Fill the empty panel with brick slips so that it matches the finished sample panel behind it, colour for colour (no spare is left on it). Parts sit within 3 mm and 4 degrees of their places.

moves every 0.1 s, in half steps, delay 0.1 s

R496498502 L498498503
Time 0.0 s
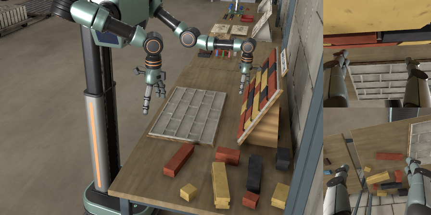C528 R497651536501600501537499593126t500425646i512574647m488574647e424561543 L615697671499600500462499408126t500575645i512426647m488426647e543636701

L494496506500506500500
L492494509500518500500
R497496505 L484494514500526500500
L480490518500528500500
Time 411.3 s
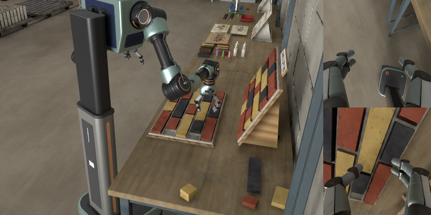C528 R564715641501600500599499512065t500458645i512541646m488541646e520652575 L461697771519591536579507440102t500560646i512441647m488441647e391669703

B507491469
B510487458
B513483447
B515480437
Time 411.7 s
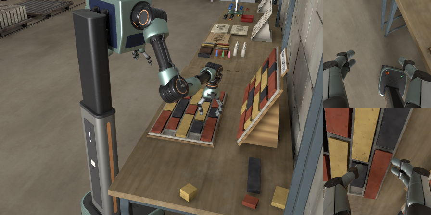C528 R567715628501600499600499503065t500458645i512541646m488541646e518653568 L477697767523591534573507432102t500560646i512441647m488441647e400669706

B516477429
B517476424
B518475421
B518475420
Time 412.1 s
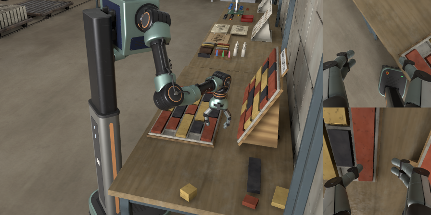C528 R572715600501600499598499482065t500458645i512541646m488541646e511653552 L513697754529591529557507418102t500560646i512441647m488441647e423669710

B518475421
B517477425
B516479432
B514481439
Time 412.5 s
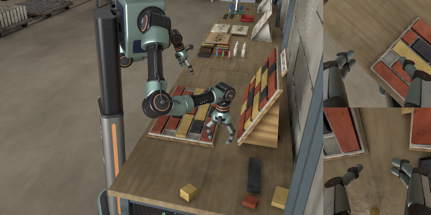C528 R570715569501600499592499461065t500458645i512541646m488541646e500652535 L546697733535591522538508408102t500560646i512441647m488441647e449669710

B512484448
B509488460
B506492473
B504496485
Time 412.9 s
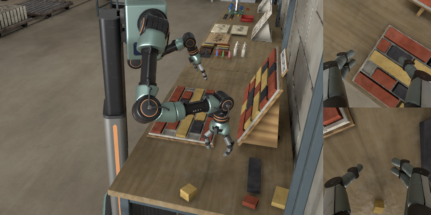C528 R565715550501600499586499448065t500458645i512541646m488541646e490652526 L565697715537591517525508403102t500560646i512441647m488441647e467669706

hold
hold
hold
hold
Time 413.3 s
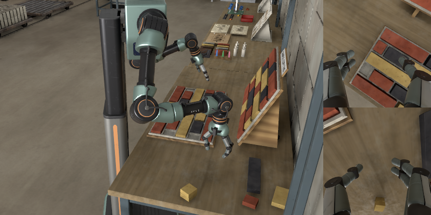C528 R564715549501600499585499447065t500458645i512541646m488541646e488652525 L566697714538591516523507403102t500560646i512441647m488441647e470669706

hold
R494500487
R491498473
R499498455
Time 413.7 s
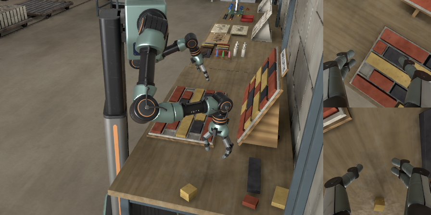C528 R563715547501600499585499447065t500458645i512541646m488541646e488652524 L566697714538591516523507403102t500560646i512441647m488441647e470669706

R515498441
R529498426
R539496414
R545494408500502500500
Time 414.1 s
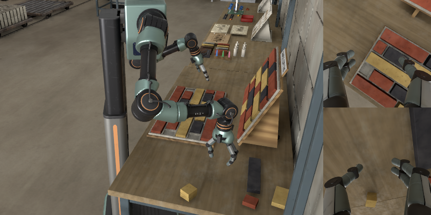C528 R566715536500600499585499447065t500458645i512541646m488541646e491643515 L566697714538591516523507403102t500560646i512441647m488441647e470669706

R546492406
R546494409
R546498409
R545498408
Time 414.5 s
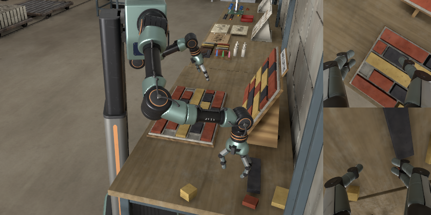C528 R578715513500600500584500446065t500458645i512541646m488541646e500638511 L566697714538591516523507403102t500560646i512441647m488441647e470669706

R542498408
R536498419
R529500429
R520500451
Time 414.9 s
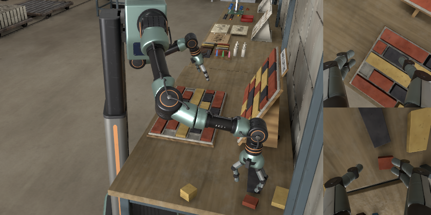C528 R587715495500600500584500446065t500458645i512541646m488541646e511639514 L566697714538591516523507403102t500560646i512441647m488441647e470669706

R514498469
R507496485
R500496496498502499500
hold
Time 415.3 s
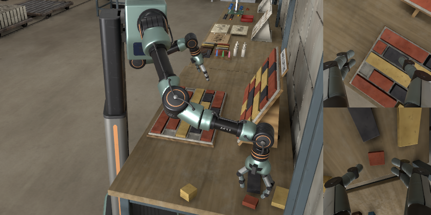C528 R590715489500600499584500446065t500458645i512541646m488541646e517640516 L566697714538591516523507403102t500560646i512441647m488441647e470669706

hold
hold
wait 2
R498496503
hold
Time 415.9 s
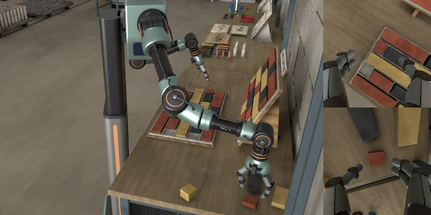C528 R590715489500600499584499445065t500458645i512541646m488541646e517640516 L566697714538591516523507403102t500560646i512441647m488441647e470669706

hold
hold
R496508502500496500500
R495518504500492500500
R495526504500490500500
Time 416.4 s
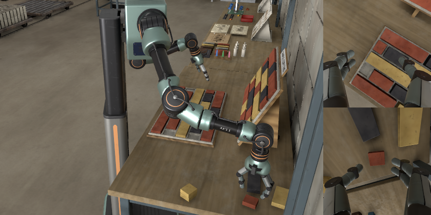C528 R589716489500600499585499447065t500458645i512541646m488541646e517640516 L566697714538591516523507403102t500560646i512441647m488441647e470669706

R496530502498492499500
R495534501
R496534502
R497530501
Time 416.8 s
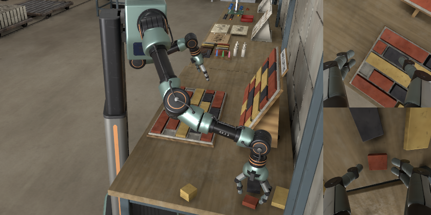C528 R589724489501600499587499451065t500458645i512541646m488541646e518643519 L566697714538591516523507403102t500560646i512441647m488441647e470669706

R498524503
R498516503
R496508502
hold
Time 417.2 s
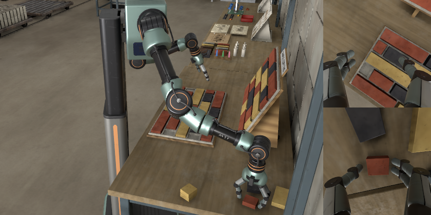C528 R589729489500600499587499451065t500458645i512541646m488541646e521644521 L566697714538591516523507403102t500560646i512441647m488441647e470669706

R497500501
hold
hold
R499496502t500505500i500496500m500496500
Rt500512500i500488500m500488500
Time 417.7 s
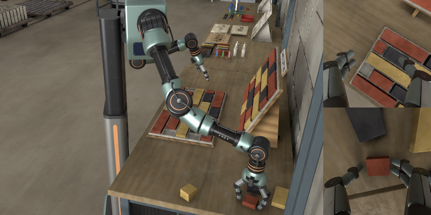C528 R588729489501600499587499451065t500458645i512541646m488540646e521645522 L566697714538591516523507403102t500560646i512441647m488441647e470669706

Ri500488500
Rt500504500i500497500m500497500
Rt500506499i500495499m500495499
Rt500517495i500488497m500488497
Rt500528491i500479495m500479495
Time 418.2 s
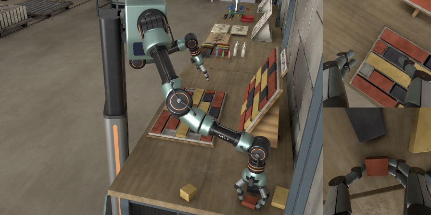C528 R589729489501600499587499451047t500468645i512532646m488532646e521645522 L566697714538591516523507403102t500560646i512441647m488441647e470669706

Rt500527490i500479494m500479494
Rt500528491i500477494m500477494
Rt500528490
Ri500476494
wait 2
R498480503
R498462503500498500500
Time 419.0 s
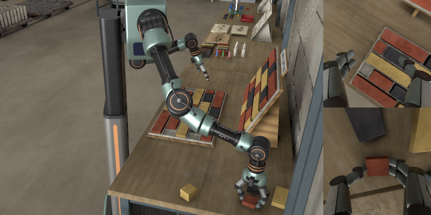C528 R589729489501600499587499451044t500470644i512531646m488531646e521645522 L566697714538591516523507403102t500560646i512441647m488441647e470669706

R497444505500496500500
R498432515500494500500
R495442551500492500500
R492460589500490500500
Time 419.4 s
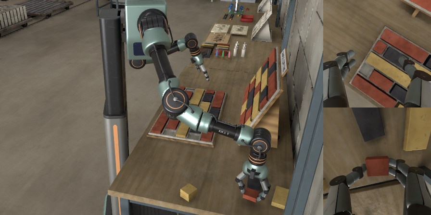C528 R588721490501600499588499452044t500470644i512531646m488531646e516642517 L566697714538591516523507403102t500560646i512441647m488441647e470669706

R490480611502490501500
R491490614503490499500
R491498600503490499500
R490500585500490500500
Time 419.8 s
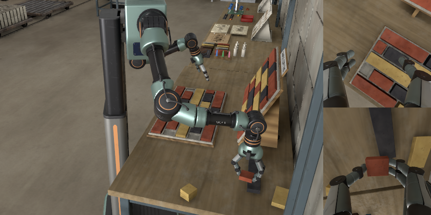C528 R587714511501600499591499459044t500470644i512531646m488531646e509644517 L566697714538591516523507403102t500560646i512441647m488441647e470669706

R494500560500492500500
R494498544502492501500
R495498523502494501500
hold
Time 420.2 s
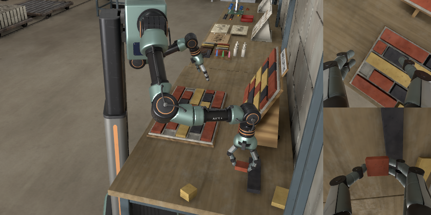C528 R586714524501600499594499465044t500470644i512531646m488531646e507649522 L566697714538591516523507403102t500560646i512441647m488441647e470669706

R499498502
hold
B499501499
B495506496
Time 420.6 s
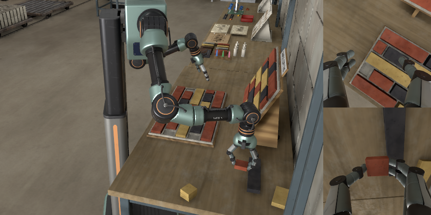C528 R586714525501600499594499466044t500470644i512531646m488531646e507649522 L566697714538591516523507403102t500560646i512441647m488441647e470669706

B487517489
B477529480
B469539473
B465545470
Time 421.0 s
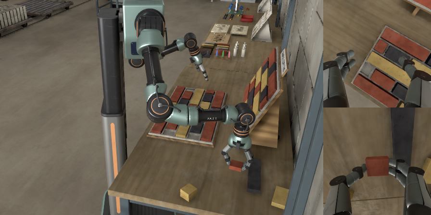C528 R578716527500600500593500464044t500470644i512531646m488531646e498649527 L565697716538591515520508402102t500560646i512441647m488441647e466669712

B462549467
B464546468
B468541472
B476532478
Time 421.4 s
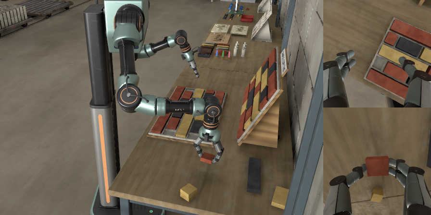C528 R553714536501600499590499456044t500470644i512531646m488531646e472649543 L554697726540591512512507401102t500560646i512441647m488441647e457669731

R505504496500500500500 B483521485
B493509493
hold
hold
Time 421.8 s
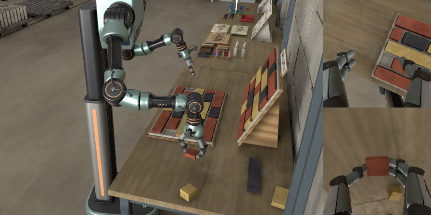C528 R537714544501600499587498451044t500470644i512531646m488531646e459650553 L549697733540591509507507400102t500560646i512441647m488441647e453669740

hold
hold
R494492506
hold
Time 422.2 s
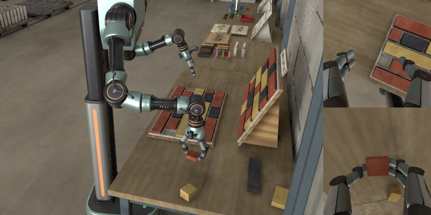C528 R538715542501600499587499451044t500470644i512531646m488531646e460650552 L551697731540591510507508401102t500560646i512441647m488441647e454669739

hold
hold
hold
R501498514500496500500
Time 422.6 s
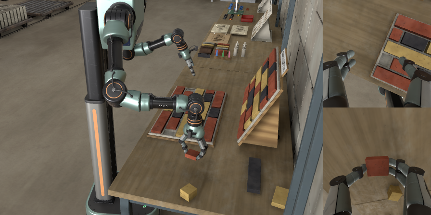C528 R538714543501600499587499451044t500470644i512531646m488531646e459649552 L550697732540591509507507400102t500560646i512441647m488441647e454669740

R501496533500492500500
R503494556500490500500
R506496571498490499500
R509498590498488499500
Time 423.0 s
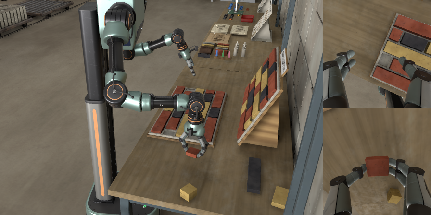C528 R538714548501600499589499455044t500470644i512531646m488531646e460652555 L550697732540591510507507401102t500560646i512441647m488441647e454669740

R510500602500488500500
R513498609500488500500
R514496612500488500500
R510496610500490500500
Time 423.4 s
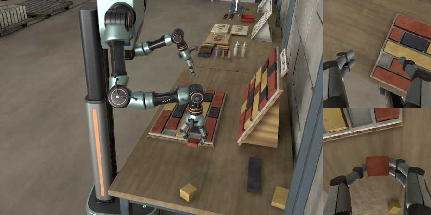C528 R541715569501600499593499463044t500470644i512531646m488531646e462663571 L550697732540591510507507401102t500560646i512441647m488441647e454669740

R509500608502490501500
R506510593500490500500
R507520570500490500500
R503528537500492500500
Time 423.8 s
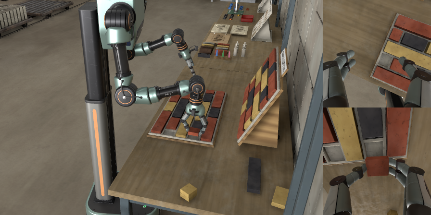C528 R543715591501600499595499470044t500470644i512531646m488531646e465670594 L550697732540591509507507400102t500560646i512441647m488441647e454669740

R501530514
R497520501
hold
hold
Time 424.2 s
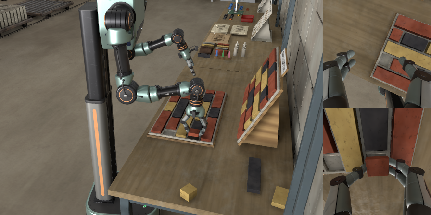C528 R544721596501600499596499474044t500470644i512531646m488531646e465671601 L550697732540591509507507400102t500560646i512441647m488441647e454669740

hold
hold
R497500501
hold
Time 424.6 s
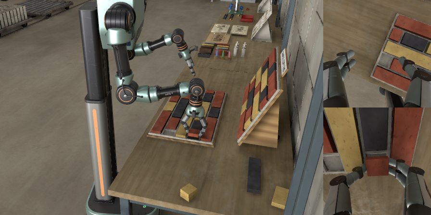C528 R544721595501600499596499474044t500470644i512531646m488531646e465671601 L550697732540591509507507400102t500560646i512441647m488441647e454669740

R497502501
R499502502
L497498501
hold
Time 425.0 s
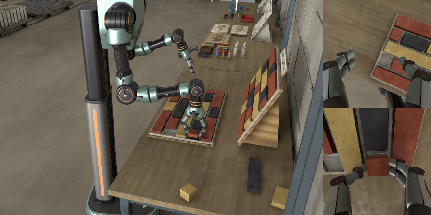C528 R543722596501600499596499474044t500470644i512531646m488531646e465671601 L550697732540591509507507400102t500560646i512441647m488441647e454669740

hold
Rt500514496i500488497m500488497
Rt500501500i500499500m500499500
Rt500499500i500501500m500501500
Rt500498500i500503500m500503500
Rt500497500i500504500m500504500
Rt500493500i500507500m500507500
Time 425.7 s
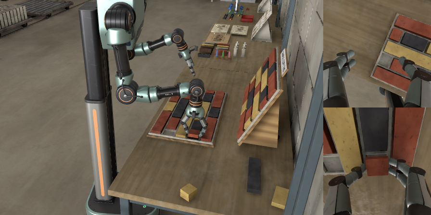C528 R544722596501600499596499474049t500467645i512533647m488533646e465671601 L550697732540591509507507400102t500560646i512441647m488441647e454669740

Rt500493500m500505500
Ri500504500
Rt500498501i500501500
Rt500499501
hold
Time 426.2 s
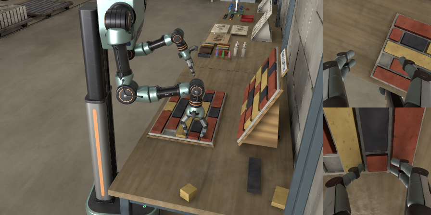C528 R544722596501600499596499474062t500460645i512539647m488539646e465671601 L550697732540591509507507400102t500560646i512441647m488441647e454669740

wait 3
R498500499
hold
hold
R498484499t500498500i500502500m500502500
R498468496
R495460478500496500500
R490464454500492500500
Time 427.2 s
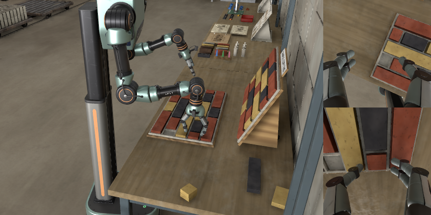C528 R544719595501600499596499474064t500459646i512540647m488540646e465671600 L550697732540591509507507400102t500560646i512441647m488441647e454669740

R488476424500482500500
R483488401500474500500
R480498391502470501500
R481498385500468500500
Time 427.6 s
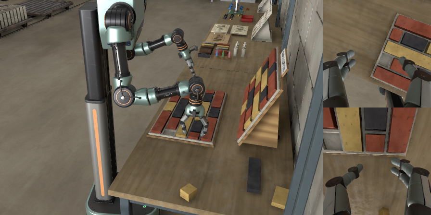C528 R542714581501600499599499485065t500458646i512541647m488540646e463667584 L550697732540591509507507400102t500560646i512441647m488441647e454669740

R482496388500466500500
R483494394500464500500
R481496392500462500500
R480500394500462500500
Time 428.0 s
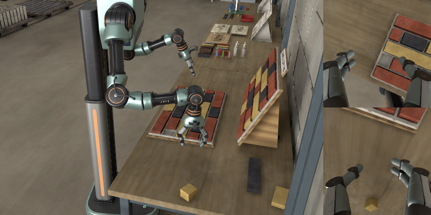C528 R538714560501600500600499506065t500458646i512541647m488540646e459656561 L550697732540591509507507400102t500560646i512441647m488441647e454669740

R482500395500464500500
R484498396500464500500
R485496395499464497500
R484498392499464497500
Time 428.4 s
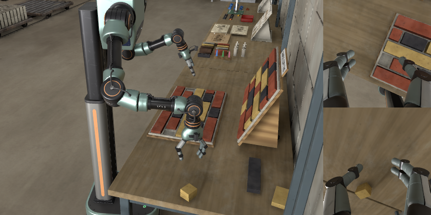C528 R535714537501600500594499533065t500458646i512541647m488540646e458645548 L550697732540591509507507400102t500560646i512441647m488441647e454669740

R486498393498466499500
R487498398498466499500
R488498408500468500500
R492500425499472502500
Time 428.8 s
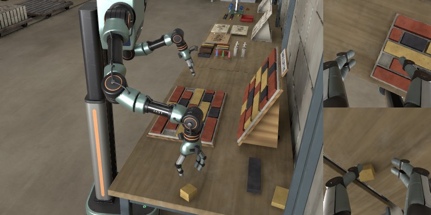C528 R532714512502600501581498558065t500458646i512541647m488540646e461638543 L550697732540591509507507400102t500560646i512441647m488441647e454669740

R493498446497482501500
R493496465
R493496481498498499500
hold
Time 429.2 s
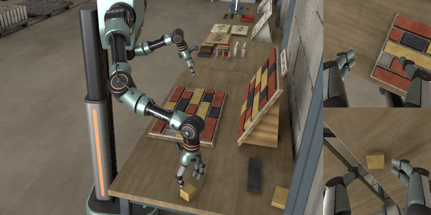C528 R531714499501600501573498569065t500458646i512541647m488540646e467637542 L550697732540591509507507400102t500560646i512441647m488441647e454669740

R497496501
hold
hold
hold
R500496504
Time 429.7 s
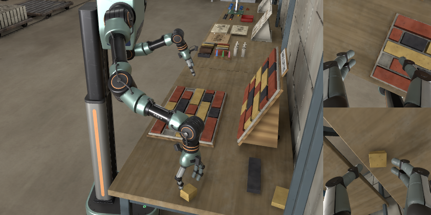C528 R530714497501600501572498569065t500458646i512541647m488540646e468637542 L550697732540591510507507401102t500560646i512441647m488441647e454669740

hold
hold
hold
R498508503
R498518503
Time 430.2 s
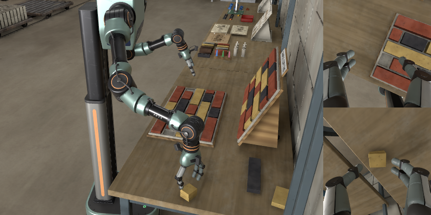C528 R530714498501600501572498569065t500458646i512541647m488540646e468637542 L550697732540591509507507400102t500560646i512441647m488441647e454669740

R500526504
R501528503
R499530502
R500526500
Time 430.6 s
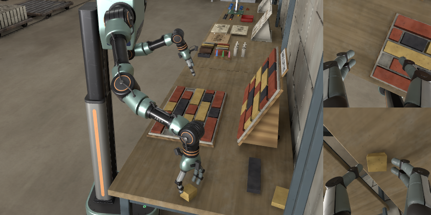C528 R530720498501600501572498569065t500458646i512541647m488540646e470639544 L550697732540591509507507400102t500560646i512441647m488441647e454669740

R499518502
R499510502
hold
hold
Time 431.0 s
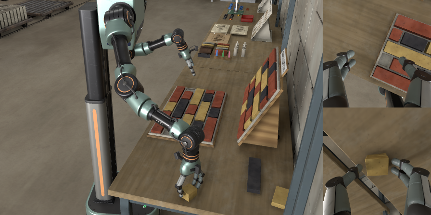C528 R531724498501600501572498569065t500458646i512541647m488540646e473641546 L550697732540591509507507400102t500560646i512441647m488441647e454669740

hold
hold
hold
R497498501
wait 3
